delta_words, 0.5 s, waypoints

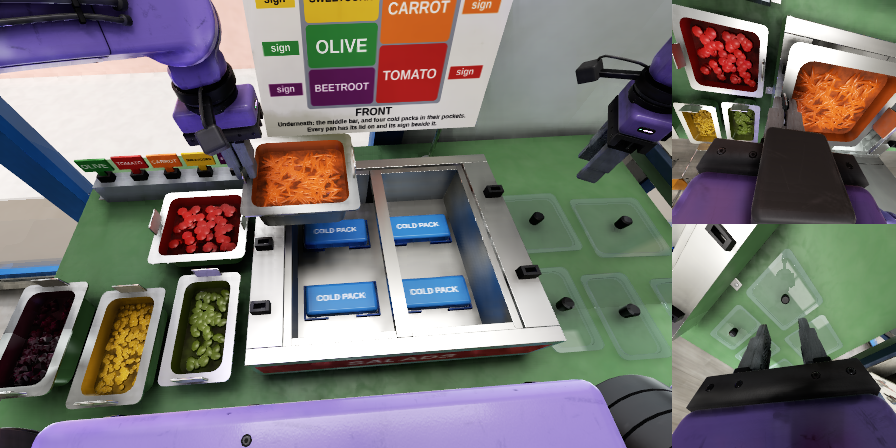R 426 387 360, 0 100 -1, 44 1 90, 40. L -139 359 327, 8 100 0, 99 -8 7, 7. Base. Head -4 58. Camera 1359, 0 85 53, 100 0 0

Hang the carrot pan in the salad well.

R near 1 tipaway 0 L right 212 up 1 away 14 tipright 1 close 7 B500500500 E500500
